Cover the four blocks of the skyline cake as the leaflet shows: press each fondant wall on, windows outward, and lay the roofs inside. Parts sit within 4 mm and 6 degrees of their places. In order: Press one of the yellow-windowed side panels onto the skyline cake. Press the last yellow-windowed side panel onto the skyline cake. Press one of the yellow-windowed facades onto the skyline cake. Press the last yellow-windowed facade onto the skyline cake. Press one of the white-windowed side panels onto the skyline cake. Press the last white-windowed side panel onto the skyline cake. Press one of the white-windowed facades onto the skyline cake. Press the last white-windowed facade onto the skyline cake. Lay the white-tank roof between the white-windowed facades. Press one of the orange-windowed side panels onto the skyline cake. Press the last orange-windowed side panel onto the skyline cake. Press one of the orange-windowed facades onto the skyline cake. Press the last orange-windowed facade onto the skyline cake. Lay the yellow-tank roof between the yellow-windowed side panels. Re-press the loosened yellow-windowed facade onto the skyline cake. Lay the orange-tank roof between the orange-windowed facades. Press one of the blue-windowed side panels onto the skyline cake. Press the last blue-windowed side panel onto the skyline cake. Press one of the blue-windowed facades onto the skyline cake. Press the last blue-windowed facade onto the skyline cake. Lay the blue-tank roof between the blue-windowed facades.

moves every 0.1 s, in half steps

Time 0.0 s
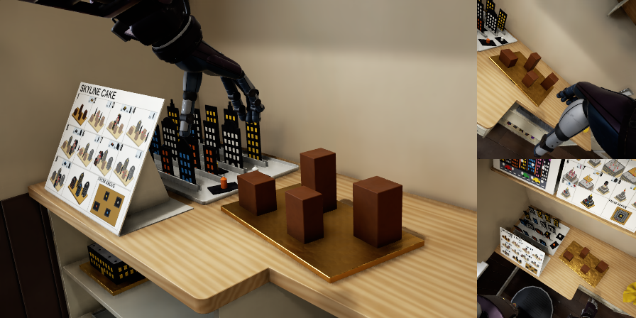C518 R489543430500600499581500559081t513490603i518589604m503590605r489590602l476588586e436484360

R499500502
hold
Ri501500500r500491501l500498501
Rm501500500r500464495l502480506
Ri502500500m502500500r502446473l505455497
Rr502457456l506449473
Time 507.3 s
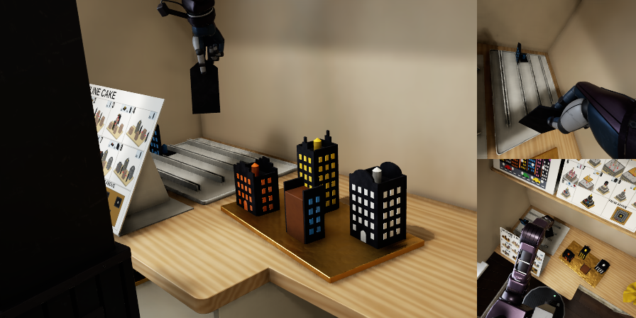C518 R476546572495597478524523594001t512531604i519543606m505545605r491535550l482534545e451450521

R520498501499542499500
R521498502500540497500
R518498502501536499500
R514500501501532499500
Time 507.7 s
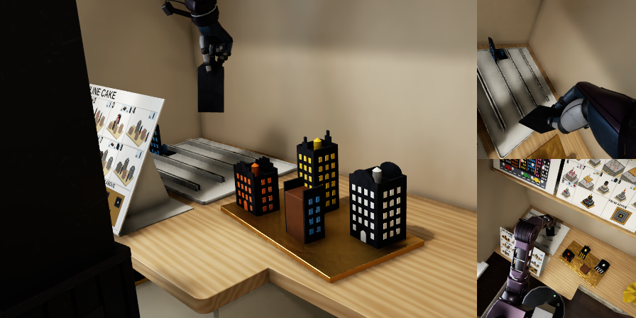C518 R480546573490597480549523584001t512531604i519543606m505545605r491535550l482534545e446450526

R510500499500526500500
R506500500500516500500
R500498500
hold
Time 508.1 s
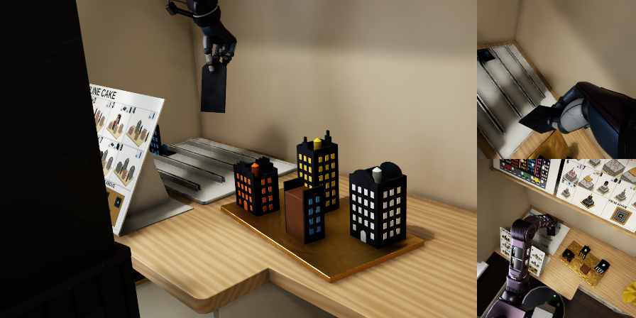C518 R481546573487597481559523578001t512531604i519543606m505545605r491535550l482534545e443451529

hold
hold
B499500499
B495503491
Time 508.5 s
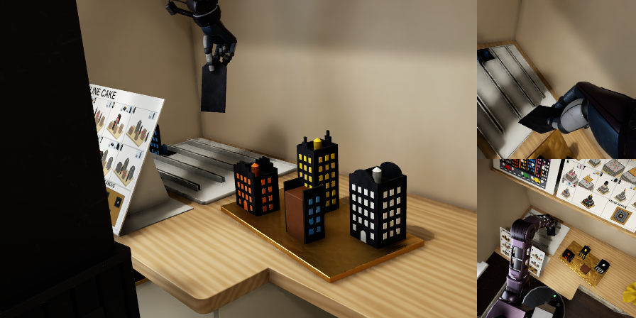C518 R482546573487597481559523578001t512531604i519543606m505545605r491535550l482534545e443451529

B486508477
B477513460
B469517446
B462521435
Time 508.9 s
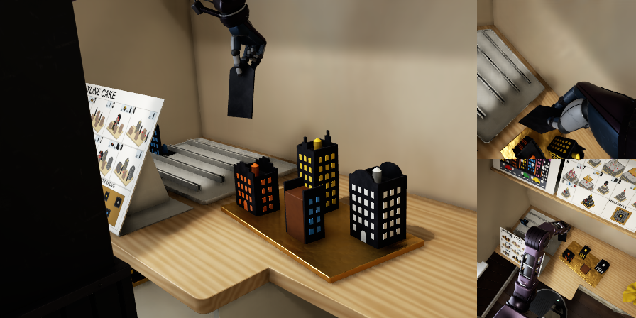C518 R502546550485597483568523569001t512531604i519543606m505545605r491535550l482534545e455450514

B459524430
B460524430
B463522435
B468519444
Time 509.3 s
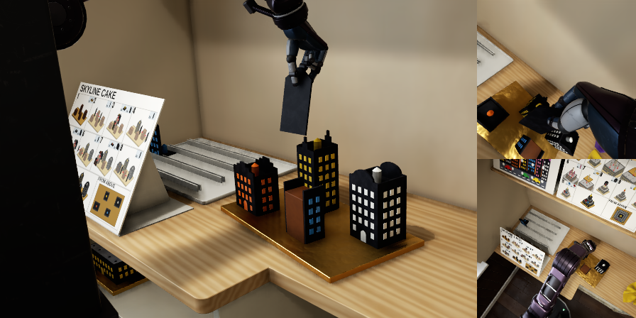C518 R527546508482597487581523555001t512531604i519543606m505545605r491535550l482534545e475450482

B475514457
B484509473
B493504489
hold
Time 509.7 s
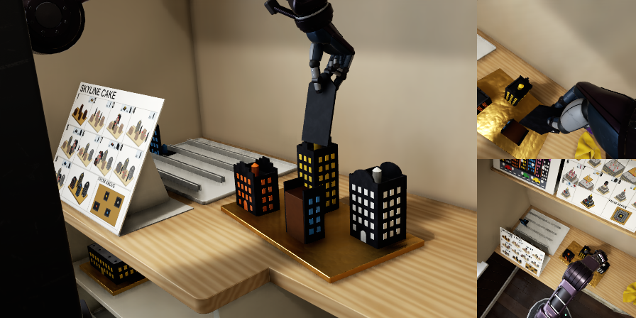C518 R534546493481597488584523549001t512531604i519543606m505545605r491535550l482534545e481451468

hold
hold
hold
hold
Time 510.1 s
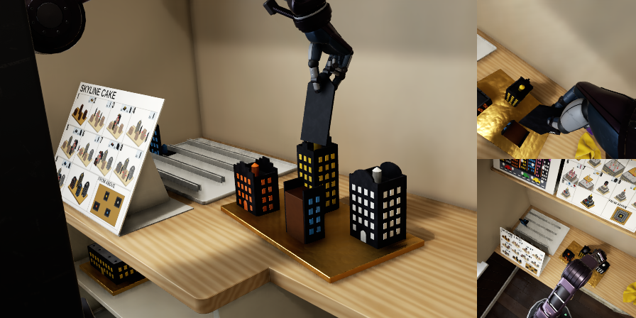C518 R534546494481597488584523549001t512531604i519543606m505545605r491535550l482534545e481451467

hold
hold
hold
hold
hold
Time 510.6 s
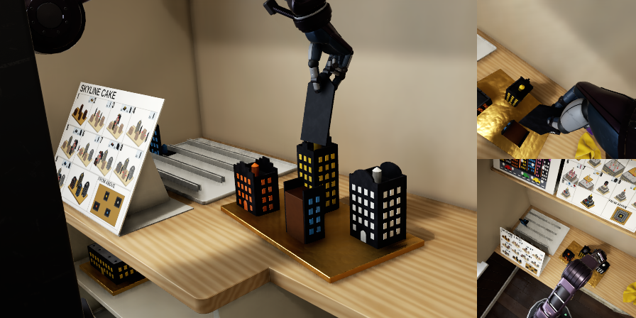C518 R534546494481597488584523549001t512531604i519543606m505545605r491535550l482534545e481451467

hold
Rt501505499i500498499
R497502501500502500500
R503522503500508500500
R507546508500514500500
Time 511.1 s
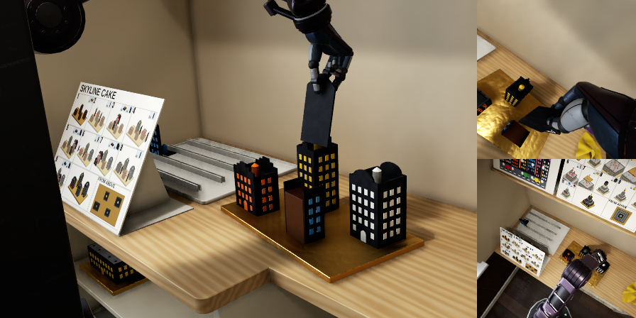C518 R534547494481597488585523547001t512530604i519542605m505545605r491535550l482534545e481452468

R509564509502516501500t501507498i500501499e525548536
R510572507502514501500
R504580506501510498500
R500588504
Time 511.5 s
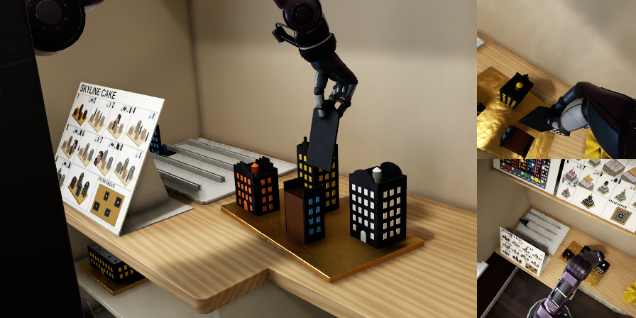C518 R536561496479597490589523540001t512530604i519542605m505545605r491535550l482534545e487461474

R495594502
R496594500
R496586498
R497572497500500500500
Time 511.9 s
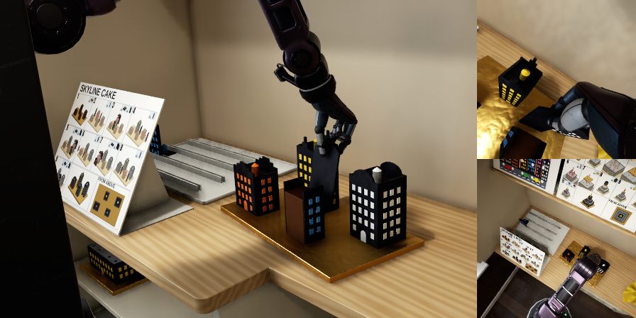C518 R536579496479597490589523539001t512530604i519542605m505545605r491535550l482534545e496474472

R496554498
R496538498
R497520501
hold
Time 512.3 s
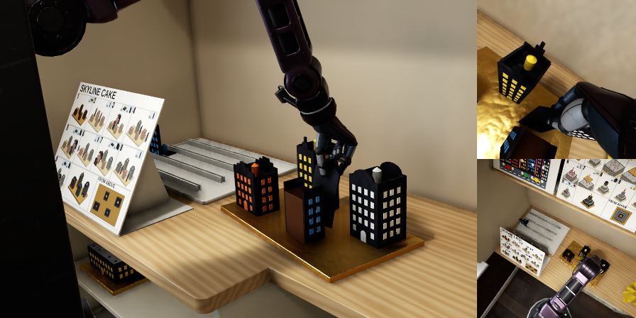C518 R536587496479597490589523539001t512531604i519542606m505545605r491535550l482534545e500481472

hold
hold
hold
hold
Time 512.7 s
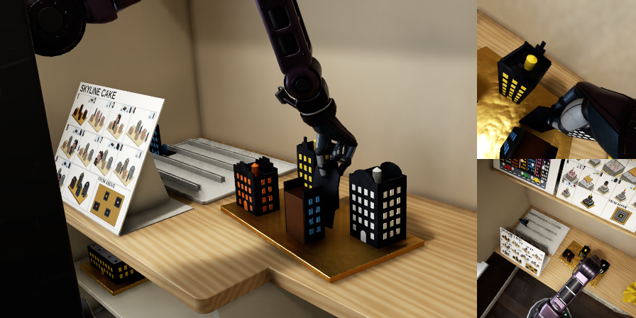C518 R536588496479597490589523539001t512531604i519542606m505545605r491535550l482534545e500481472

R499498497
hold
hold
hold
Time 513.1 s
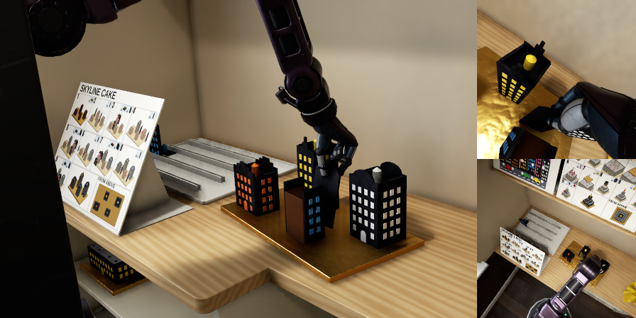C518 R536587496479597491589523539001t512531604i519542606m505545605r491535550l482534545e500481471

hold
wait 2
R488498497498506499500
R479498493495514498500
R472498489
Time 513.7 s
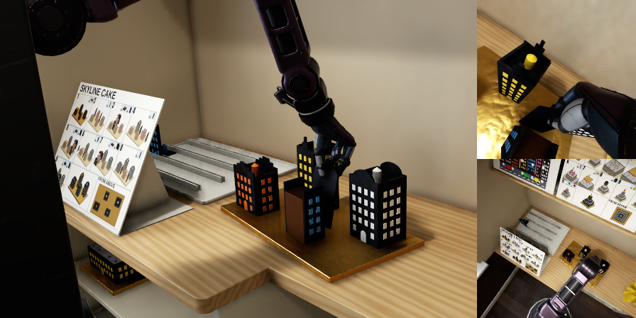C518 R535587495480597490590523537001t512531604i519543606m505545605r491535550l482534545e499480473

R471498487
R475500487
R480504486
R486510492
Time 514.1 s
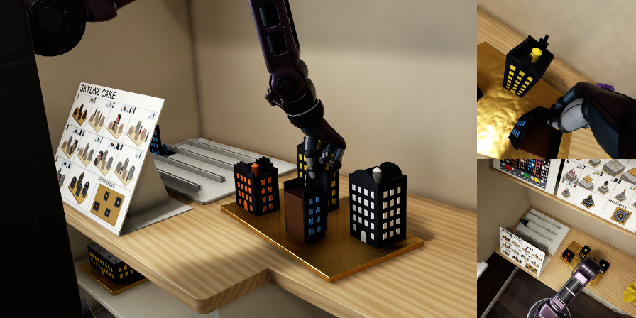C518 R531587493480597490592522533001t512531604i519543606m505546605r491535550l482534545e499478471

R491512496
R495512498
R496508500
R497506501
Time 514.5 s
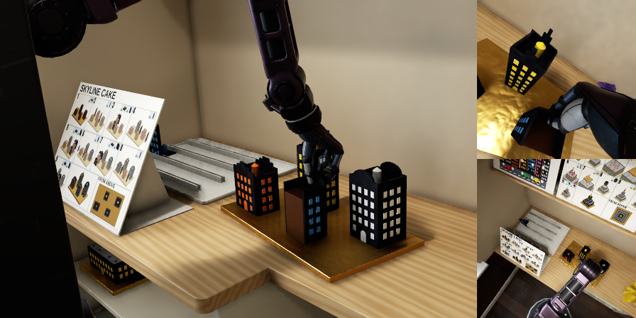C518 R529590492480597489592523533001t512531604i519543606m505546605r491535550l482534545e500480471

Rt502506498i500499499
R498500499
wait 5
R496498498
hold
